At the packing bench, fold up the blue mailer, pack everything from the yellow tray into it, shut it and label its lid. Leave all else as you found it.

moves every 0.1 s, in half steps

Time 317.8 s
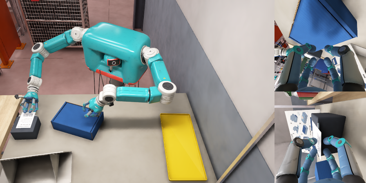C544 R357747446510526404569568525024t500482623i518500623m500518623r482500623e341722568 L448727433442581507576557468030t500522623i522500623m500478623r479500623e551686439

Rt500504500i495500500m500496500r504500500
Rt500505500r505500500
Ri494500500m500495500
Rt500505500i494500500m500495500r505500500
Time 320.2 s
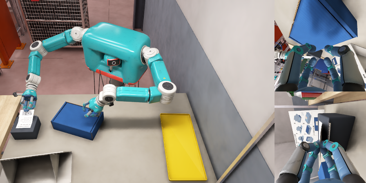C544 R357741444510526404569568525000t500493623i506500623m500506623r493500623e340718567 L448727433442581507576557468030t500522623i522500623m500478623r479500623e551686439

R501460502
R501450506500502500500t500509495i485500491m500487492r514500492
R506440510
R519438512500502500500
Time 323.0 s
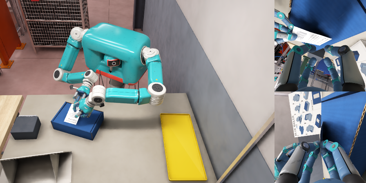C544 R428737454474529408574568500000t500493623i506500623m500507623r493500623e383749535 L435729433442581508575557467030t500522623i522500623m500478623r479500623e538689438

R503518510510500497500 L471508506
R502514508512500497500 L448518510
R500506504 L432526515
L431530513
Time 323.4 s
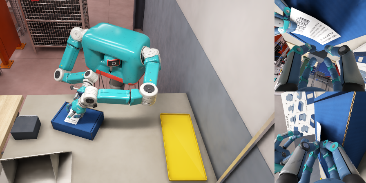C544 R428740455474535410575566505000t500493623i506500623m500507623r493500623e383750535 L423734435442581508575557467030t500522623i522500623m500478623r479500623e528691439

R502498503502500499500 L451532511
L475534505
L492534502
L498530501
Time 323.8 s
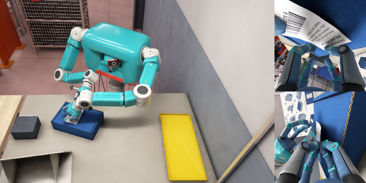C544 R428741456474536410575566505000t500493623i506500623m500507623r493500623e384750535 L418742436442581508575557467030t500522623i522500623m500478623r479500623e520695440

L501518502
hold
hold
Lt500503501
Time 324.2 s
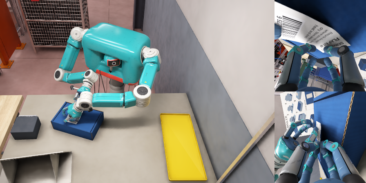C544 R428741456474536410575566505000t500493623i506500623m500507623r493500623e384750535 L418743436442581508575557467027t500519622i522500623m500478623r479500623e520696440

hold
Lt500504501
L501502502t500505502
hold
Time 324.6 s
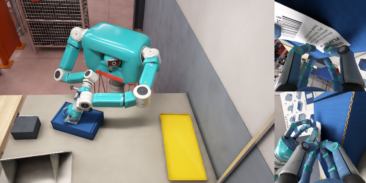C544 R428741456474536410575566505000t500493623i506500623m500507623r493500623e384750535 L418743436442581508575557467027t500519622i522500623m500478623r479500623e520696440

Lt500506502
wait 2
Rt500504498i492500496m500493496r507500497 Lt500507503
Rt500500499i499500500m500499500r501500500
Rt500499500i502500500m500501500r499500500 Lt500508503
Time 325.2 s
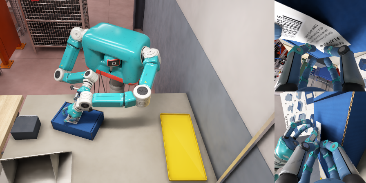C544 R428741456474536410575566505002t500492623i507500624m500507623r492500624e384750535 L418743436442581508575557467028t500520622i522500623m500478623r479500623e520696440

R500498500t500498500i503500500m500502500r497500500
Rt500497499i504500499m500504499r496500499
Rt500494499i508500499m500506499r494500499 Lt500508503
Rt500495500i509500500m500507500 Lt500509503
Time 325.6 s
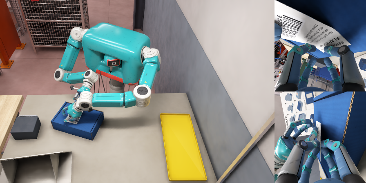C544 R428741456475536410575566505009t500489623i510500622m500511622r489500623e384750535 L418743436442581508575558467028t500520623i522500623m500478623r479500623e520696440

Ri508500500
Ri506500501 Lt500509503
hold
R503498510 Lt500510503
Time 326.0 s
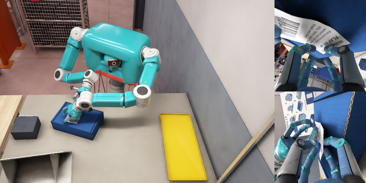C544 R428741456474536410575566505018t500486623i517500623m500517623r485500623e384750535 L417743436441581508575558467028t500520623i522500623m500478623r479500623e520696440

R508498525
R509492543502500499500t500498500i502500500m500501500r498500500
R509482555508500498500i499500500 Lt500510503
R484474551512500497500t500493500i503500500m500505500r493500500 L503506501
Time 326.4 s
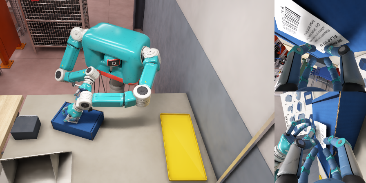C544 R430739464475539411576565507020t500484623i519500623m500517623r484500623e385752537 L417743436441581508575558467029t500521623i522500623m500478623r479500623e520696440

R441466542514500496500
R409464535514500496500 Lt500510503
R400462531514500496500
R419468525511500498500
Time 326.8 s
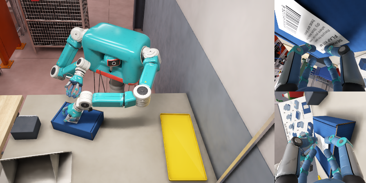C544 R413732472476548416577562514030t500478623i521500623m500522623r478500623e373749543 L417743436441581508575558467029t500521623i522500623m500478623r479500623e520696440

R454482516506502499500
R476490507e501508513 Lt500510503
R486490504502500499500e540536516
R486490504e573556522 Lt500511503
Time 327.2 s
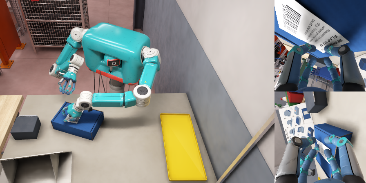C544 R406729474477551417578560516030t500478623i522500623m500522623r478500623e373751547 L417743436441581508575558467029t500521623i522500623m500478623r479500623e520696440

R491484501500498500500e629572521
R488486503e687572522
R481498507503502501500e667546520
R485504506e583516511
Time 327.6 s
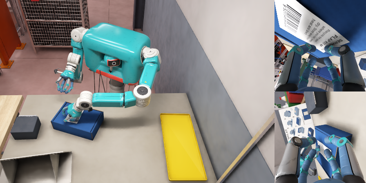C544 R402728475478553418578560517030t500478623i522500623m500522623r478500623e406764551 L418743436441581508575558467030t500522623i522500623m500478623r479500623e520696440

R495500503501502502500e518502503
hold
Lt500510503
hold
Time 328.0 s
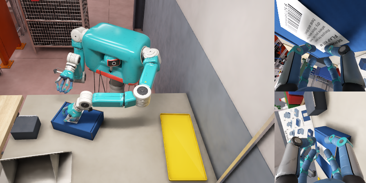C544 R401728476477553418578560517030t500478623i522500623m500522623r478500623e408765551 L417743436441581508575558467030t500522623i522500623m500478623r479500623e520696440

L504506502
L507506517
L512506532
L514504540t500509503
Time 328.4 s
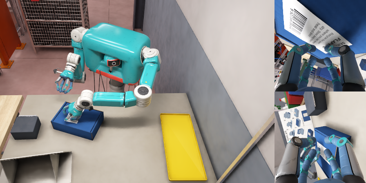C544 R401728476476553418578560516030t500478623i522500623m500522623r478500623e408765551 L418743439441581508575558467030t500522623i522500623m500478623r479500623e522696440

L513504541
L513504541
L514504543
L513504541t500507502
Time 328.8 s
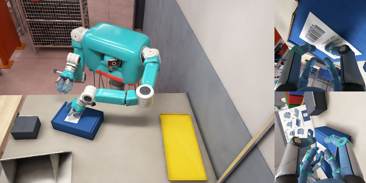C544 R401728476476553418578560516030t500478623i522500623m500522623r478500623e408765551 L421742447441581508575558467031t500523624i522500623m500478623r479500623e524695440

L514504543
L512504544501502497500t500505501
L512504540
L510504524t500504501
